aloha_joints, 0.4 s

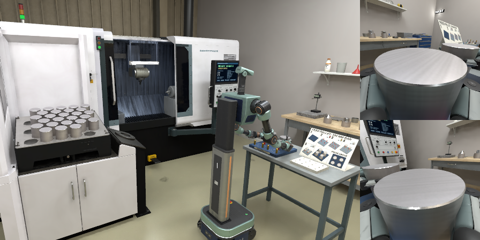R joints 20 0 50 109 -48 -27, 670 -70 116, 71 71 1, 71 -71 1, 77, tips 0 -51 144, 12 44 146, -12 44 146. L joints 21 -2 49 109 -48 -29, 672 57 114, 71 -71 1, -71 -71 0, 77, tips 0 51 145, 12 -44 146, -12 -43 146. Torso joints 810. Base. Camera -1526 -1540 926, 51 82 -25, 85 -52 2
[0.371, -0.028, 0.850, 1.901, -0.833, -0.503, 0.61, 0.000, 0.051, 0.145, 0.012, -0.044, 0.146, -0.012, -0.043, 0.146, 0.357, -0.003, 0.881, 1.898, -0.841, -0.477, 0.61, 0.000, -0.051, 0.144, 0.012, 0.044, 0.146, -0.012, 0.044, 0.146, 0.810, 0.000, 0.000, 0.000]

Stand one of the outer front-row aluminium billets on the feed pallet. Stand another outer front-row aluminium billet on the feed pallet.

[0.372, -0.029, 0.850, 1.889, -0.828, -0.492, 0.66, 0.000, 0.054, 0.144, 0.012, -0.046, 0.146, -0.012, -0.046, 0.146, 0.356, -0.002, 0.885, 1.883, -0.836, -0.463, 0.65, 0.000, -0.054, 0.144, 0.012, 0.047, 0.146, -0.012, 0.046, 0.146, 0.811, 0.000, 0.000, 0.000]
